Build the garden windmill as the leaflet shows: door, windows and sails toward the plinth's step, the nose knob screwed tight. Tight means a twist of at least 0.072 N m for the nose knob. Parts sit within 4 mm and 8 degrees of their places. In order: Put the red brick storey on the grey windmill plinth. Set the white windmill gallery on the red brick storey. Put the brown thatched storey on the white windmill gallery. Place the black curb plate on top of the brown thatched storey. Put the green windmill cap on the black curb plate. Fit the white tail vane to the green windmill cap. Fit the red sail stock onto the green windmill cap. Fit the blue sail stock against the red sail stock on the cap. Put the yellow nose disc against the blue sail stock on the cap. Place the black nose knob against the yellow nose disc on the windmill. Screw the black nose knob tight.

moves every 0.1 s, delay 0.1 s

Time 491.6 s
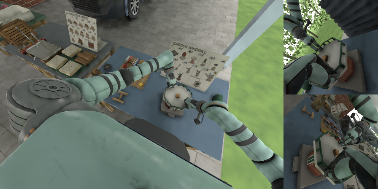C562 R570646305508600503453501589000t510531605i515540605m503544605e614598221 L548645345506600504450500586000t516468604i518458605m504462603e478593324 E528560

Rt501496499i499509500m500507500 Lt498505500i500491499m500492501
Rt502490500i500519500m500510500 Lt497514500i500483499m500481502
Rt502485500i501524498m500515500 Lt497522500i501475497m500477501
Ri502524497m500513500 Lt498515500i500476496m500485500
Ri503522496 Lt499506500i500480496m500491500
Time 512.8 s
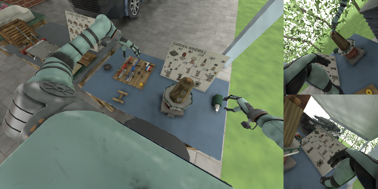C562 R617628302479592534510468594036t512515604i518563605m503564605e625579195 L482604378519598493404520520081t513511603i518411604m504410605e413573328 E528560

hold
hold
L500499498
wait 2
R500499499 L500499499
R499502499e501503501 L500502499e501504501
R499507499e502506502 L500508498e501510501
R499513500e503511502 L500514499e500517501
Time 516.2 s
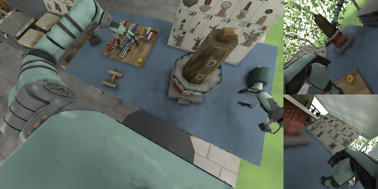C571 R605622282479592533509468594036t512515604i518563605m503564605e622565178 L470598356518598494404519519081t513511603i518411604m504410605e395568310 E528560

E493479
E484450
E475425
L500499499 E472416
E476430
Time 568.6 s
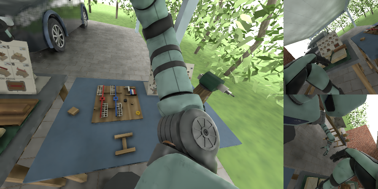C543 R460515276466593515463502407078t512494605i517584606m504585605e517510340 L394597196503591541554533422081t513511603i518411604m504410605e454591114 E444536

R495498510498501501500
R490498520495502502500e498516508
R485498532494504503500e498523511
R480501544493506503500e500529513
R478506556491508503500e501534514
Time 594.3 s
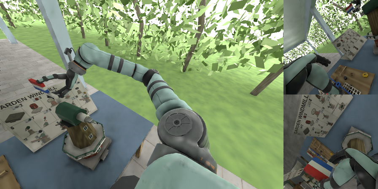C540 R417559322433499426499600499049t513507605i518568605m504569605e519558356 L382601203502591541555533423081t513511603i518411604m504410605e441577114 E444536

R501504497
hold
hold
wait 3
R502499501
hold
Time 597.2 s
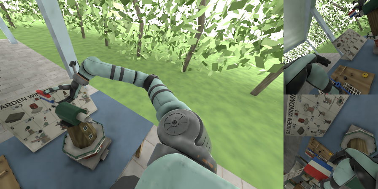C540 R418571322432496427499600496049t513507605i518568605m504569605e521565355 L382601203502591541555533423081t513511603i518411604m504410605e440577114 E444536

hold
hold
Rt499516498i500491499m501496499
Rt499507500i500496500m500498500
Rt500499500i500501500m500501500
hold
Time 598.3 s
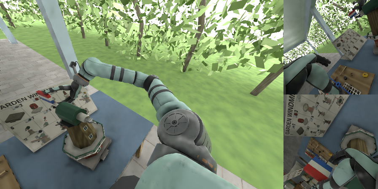C540 R418571322432496427499600496056t514503605i518570605m504571605e522566355 L382601203502591541555533423081t513511603i518411604m504410605e441577114 E444536

Rt499494500i500510500
Rt500499500
R503498501
R506499504
R512500510t500501500
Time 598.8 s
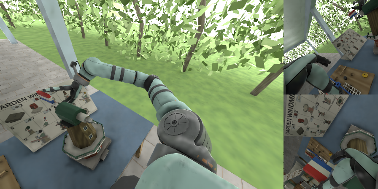C540 R418571322432496427499600496076t513495605i518583605m504583605e522566355 L382601203502591541555533423081t513511603i518411604m504410605e441577114 E444536

R518501515502500501500
R522503519505500502500
R523504519508500503500e522501500
R523506517512500504500
R521509514515500505500
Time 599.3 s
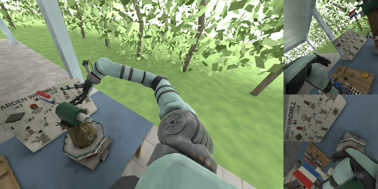C540 R427573330432500427496600503075t513496605i518583605m504583605e532566356 L382601203502591541555533423081t513511603i518411604m504410605e440578114 E444536

R520511512516500505500
R520510511517500505500
R520508510517499506500
R520506508517498506500
R519505507517498505500
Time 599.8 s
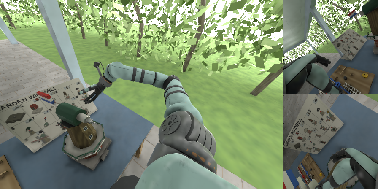C540 R439581338431517429485592537075t513496605i518583605m504583605e546564355 L381602204502591541555533423081t513511603i518411604m504410605e440578114 E444536

R517504507516498505500
R517504507516497505500
R518503506517497505500
R518503506517496505500
R518504505516496504500
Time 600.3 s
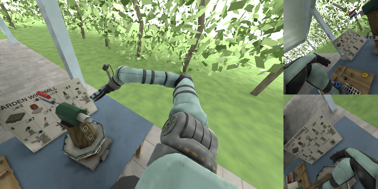C540 R449584341432532434474573563075t513496605i518583605m504583605e559559353 L381602204502591541555533423081t513511603i518411604m504410605e440578114 E444536

R518505505516496504500
R518505505516495504500e518493492
R518504505516494504500
R517503504516494504500
R518502504516493503500
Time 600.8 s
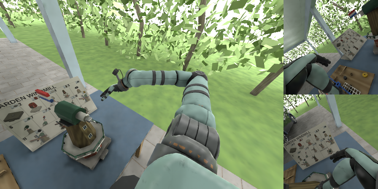C540 R460586344435547440462548579075t513496605i518583605m504583605e571552347 L382600203502591541555533423081t513511603i518411604m504410605e440577114 E444536

R518504505516493503500e518505490
R518504505516493503500
R519505505516492503500
R518505506515492503500
R517503506515492502500
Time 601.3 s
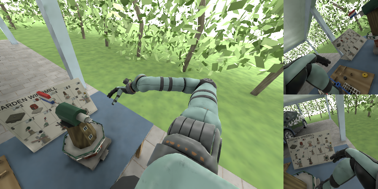C540 R469592347440561448447519583075t513496605i518583605m504583605e580557342 L381602204502591541555533423081t513511603i518411604m504410605e440578114 E444536

R517504506515491501500
R518504506515491502500
R519504505515491502500
R519504504515490501500
R518504504514489500500
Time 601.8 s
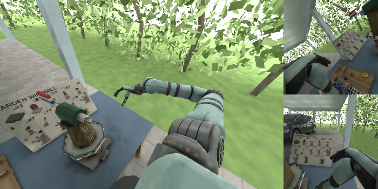C540 R479596351446573458434493575075t513496605i518583605m504583605e589566334 L381602204502591541555533423081t513511603i518411604m504410605e440578114 E444536

R518505505514489500500
R520507506514489500500
R522507505514489500500
R523507504514488500500
R522507504513488499500
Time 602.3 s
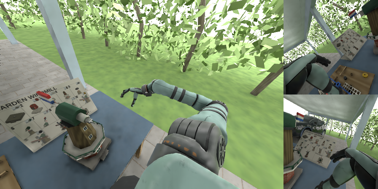C540 R491601355453583469420475555075t513496605i518583605m504583605e594575325 L381602204502591541555533423081t513511603i518411604m504410605e440578114 E444536

R522508505513488498500
R521508505513487498500
R520506504512488498500
R517505503510490498500
R513504503507493498500
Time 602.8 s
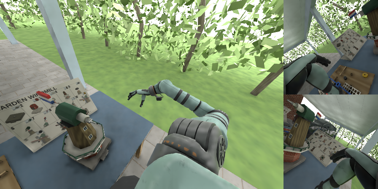C540 R503606358461590480410467528075t513496605i518583605m504583605e596583319 L381602204502591541555533423081t513511603i518411604m504410605e440578114 E444536

R509502502504495499500
R505500500502497499500
hold
hold
hold
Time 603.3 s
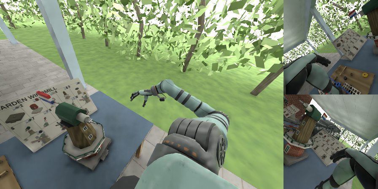C540 R507607359464592482407468520075t513496605i518583605m504583605e596584318 L381602204502591541555533423081t513511603i518411604m504410605e440578114 E444536

hold
hold
R500499500
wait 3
B499500497
B497501490
B493503481
R501498498 B490505472
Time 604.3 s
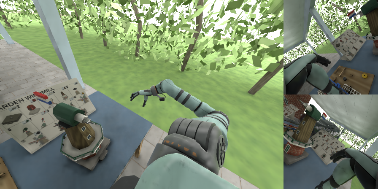C540 R507608359464592482407468520075t513496605i518583605m504583605e596584318 L381602203503591541555533423081t513511603i518411604m504410605e441578114 E444536

B487507463
B484508455
B481509447
B479510440
B477512434
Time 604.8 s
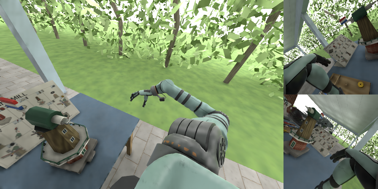C540 R507608359464592482407468520075t513496605i518583605m504583605e593584321 L381601204502591541555533423081t513511603i518411604m504410605e442578113 E444536

B475513430
B473514426
B473514423
B473514421
B473515421
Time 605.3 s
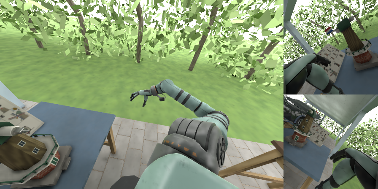C540 R506608359464592482408467520075t513496605i518583605m504583605e592584322 L381601204502591541555533423081t513511603i518411604m504410605e442578114 E444536

B472515422
B473514424
B475513427
B476512431
B478512437
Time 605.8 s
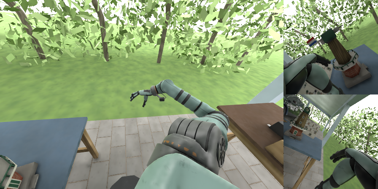C540 R506608359464592482408467520075t513496605i518583605m504583605e592584322 L381601204502591541555533423081t513511603i518411604m504410605e441578114 E444536

B480511443
B482509450
B485507458
B488505466
B491504476
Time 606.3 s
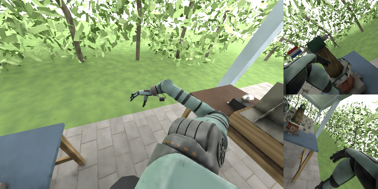C540 R506607359464592483408467520075t513496605i518583605m504583605e594584320 L381601204502591541555533423081t513511603i518411604m504410605e440578115 E444536

B495503485
hold
hold
hold
hold
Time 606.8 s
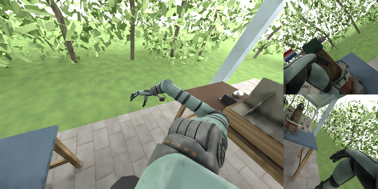C540 R506608359464592482407468520075t513496605i518583605m504583605e596584318 L381602204502591541555533423081t513511603i518411604m504410605e440578114 E444536

hold
hold
hold
hold
E502500
E513500
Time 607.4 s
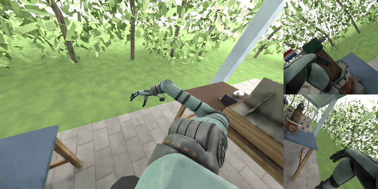C540 R506608359464592482407468520075t513496605i518583605m504583605e596584318 L381602204502591541555533423081t513511603i518411604m504410605e440578114 E444536

E534500
E562500
E591500
E617500
E638500
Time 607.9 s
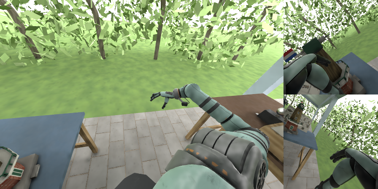C541 R543607352461592493417468546075t513496605i518583605m504583605e617584287 L378601240514591538530533410081t513511603i518411604m504410605e408577138 E461536

E653500
E662500
E663500
E658500
E646500
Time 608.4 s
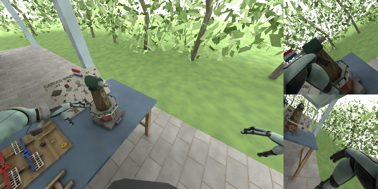C543 R621607280469592525480468592075t513496605i518583605m504583605e620583181 L428601330538591514452533419081t513511603i518411604m504410605e370577240 E510536

E628500
E604500
E576500
E545500
hold
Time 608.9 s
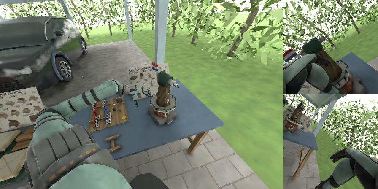C541 R627608202489592539537468587075t513496605i518583605m504583605e570584122 L498602355539591490414533461081t513511603i518411604m504410605e400578314 E545536

hold
hold
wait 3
Lt500498501i500502501m500503500
Lt500492501i500508501m500508500
Lt500488501i500512501m500512500
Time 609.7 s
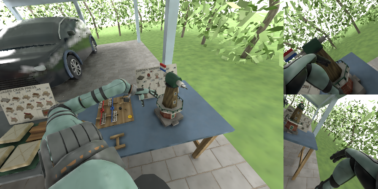C540 R626608196491592539541468585075t513496605i518583605m504583605e564584119 L504602355539591488412533465081t513510603i518412605m504411605e404578319 E548536

Lt500488501i500512500m500512500
Li500503499m500505500
Lt500494499i500503500m500505500
Lt500503499i500502500m500501500
Lt500504499i500502500m500502500
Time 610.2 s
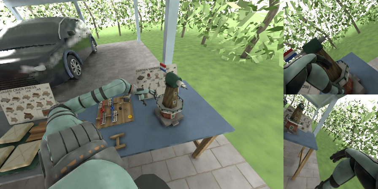C540 R626608196491592539541468585075t513496605i518583605m504583605e564584119 L504602355539591488412533465060t513496605i518424605m504423605e404578319 E548536

Lt500499500m500501500
Lt500494500i500503500m500502500
Lt500500499i501500500m500501500
Lt499500500i500501500
Lt500501500i500499500
Lt500499500
L498499504500498501500
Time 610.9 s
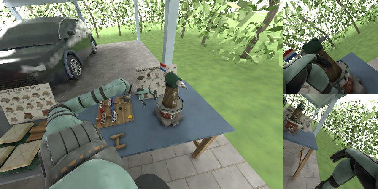C540 R626608196491592539541468585075t513496605i518583605m504583605e564584119 L504602355539591488412533465058t513497605i518427605m504426605e404578319 E548536

L493499517500493502500e502504500
L485498534500486504500e504510500
L475499552499478506500e506512501
L462499568497468506500e509515502
L446499579495457506500e512518502
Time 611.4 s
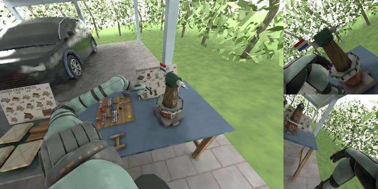C540 R626608196491592539541468585075t513496605i518583605m504583605e564584119 L498602370535593495420527447057t513495604i518426605m504426605e405581319 E548536

L427502583492447505500e515521503
L409508577489438502500e518523503
L395518563487431499500e520524503
L388529543487426497500e523523504
L390541518486425497500e525523504
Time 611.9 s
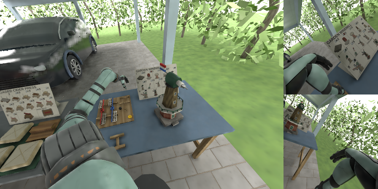C540 R626608196491592539541468585075t513496605i518583605m504583605e564584119 L455606411529595508505506400057t513495604i518426605m504426605e414592321 E548536

L401549494485428499500e526521504
L418553475486433503500e526519504
L437550463486441507500e525516503
L457543458487452509500e523512504
L472534461488462510500e520509503
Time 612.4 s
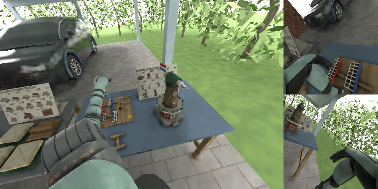C541 R626607196491592539541468585075t513496605i518583605m504583605e565584119 L406633407517598512597486479057t513496604i518426605m504426605e427602323 E548536

L484523469491473510500e516506503
L492514480494484507500
L497505490497493504500
L499500496
hold
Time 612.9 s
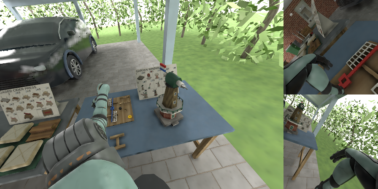C540 R626608196491592539541468585075t513496605i518583605m504583605e565584119 L397645393501600501597499524057t513496604i518426605m504426605e434606324 E548536

hold
L500502500
L500508500
L500515500
L500520500500500499500
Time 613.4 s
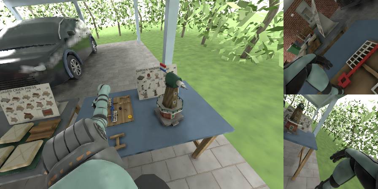C540 R626608196491592539541468585075t513496605i518583605m504583605e565584119 L397647394500600501597499524057t513496604i518426605m504426605e434606325 E548536

L500520499
L500518499
L499512499
L499506499
hold
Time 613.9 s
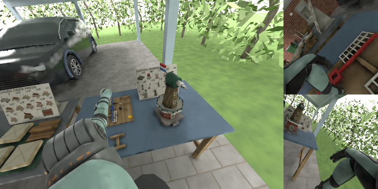C540 R626608196491592539541468585075t513496605i518583605m504583605e565584119 L397658393501600501597499524057t513496604i518426605m504426605e435605325 E548536

L500499500
Lt500497500i500503500m500503500
Lt500495500i500505500m500505500
Lt500495500i500505500
Lt500495500i500505500m500505500
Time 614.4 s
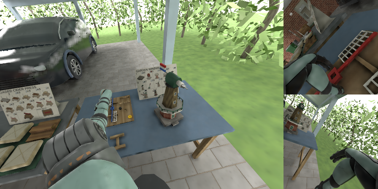C540 R626608196491592539541468585075t513496605i518583605m504583605e565584119 L397659394501600501597499524053t513494604i518429605m504428605e435605325 E548536

Lt500495500i500505500m500505500
Li500505500m500505500
Lt500496500i500505500m500505500
Lt500496500i500505500m500505500
Lt500496500i500505500m500505500
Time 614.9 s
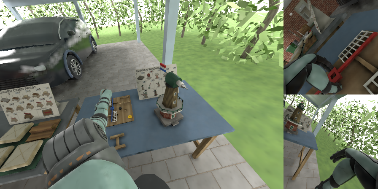C540 R626608196491592539541468585075t513496605i518583605m504583605e565584119 L397658394501600501597499524039t513487604i518436605m504435605e435605325 E548536

Lt500496500i500505500m500505500
Lt500496500i500505500m500505500
Lt500496500i500505500m500505500
Lt499500500i500501500m499500500
Lt500494499i500503499m500501499
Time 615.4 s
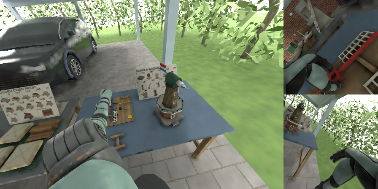C540 R626608196491592539541468585075t513496605i518583605m504583605e565584119 L397658394501600501597499524029t513484605i518442606m504442606e435605325 E548536

Lt501488497i500506498m500502498
Lt501483496i500509497m500505498
Lt501485497
L500497499i499510498m500506499
L499494499
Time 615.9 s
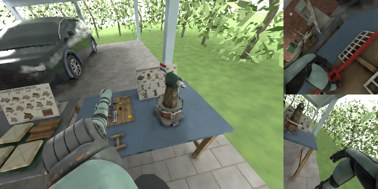C540 R626608196491592539541468585075t513496605i518583605m504583605e565584119 L397658394501600501597499524028t513482604i518442605m503442605e435605325 E548536

L499491499t501485497
L499488499
L500487499
L500487499
L500490500
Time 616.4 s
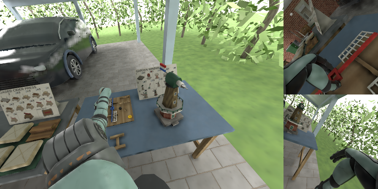C540 R626608196491592539541468585075t513496605i518583605m504583605e565584119 L397653393501600501597498524027t513482604i517442605m503442605e434606325 E548536

L500493500
hold
hold
hold
L503494499500501501500
L507489497502502501500
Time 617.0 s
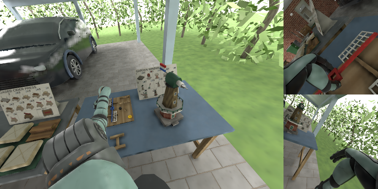C540 R626608196491592539541468585075t513496605i518583605m504583605e565584119 L397651393501600501597499524027t513482604i517442605m503442605e435606325 E548536

L514481495504504501500
L521473493505506502500
L527466491506507504500e511519483
L530461489507507504500e513517484
L531460489508508504500
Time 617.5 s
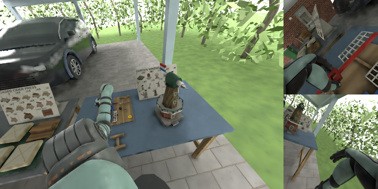C541 R626608196491592539541468585075t513496605i518583605m504583605e565584119 L406639391497600509599501515027t513482604i517442605m503442605e439614317 E548536

L530460491508508505500
L529460491507508505500
L530460489507508505500
L532460489507508505500e516504498
L532459490507508506500e515501502
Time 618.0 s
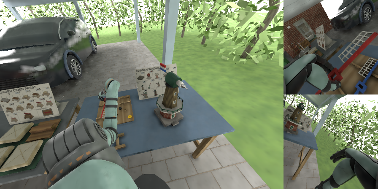C540 R626608196491592539541468585075t513496605i518583605m504583605e564584119 L423617386491596526600509500027t513482604i517442605m503442605e448620312 E548536

L532460490507507507500e520501504
L532461490507507507500e528500505
L532461490506508506500e532498506
L532461490506508506500e529496507
L532463490507507507500e525496505
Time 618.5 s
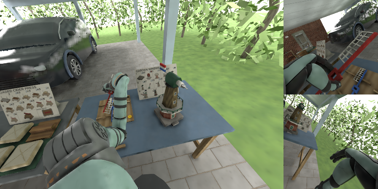C540 R626608196491592539541468585075t513496605i518583605m504583605e564584119 L441596380485590540597522487027t513482604i517442605m503442605e461620314 E548536

L533466489508507508500e520497504
L536473486508508509500e517500499
L540480484507508509500e515503493
L544488482508508510500e509505489
L546494479508509510500e504507486
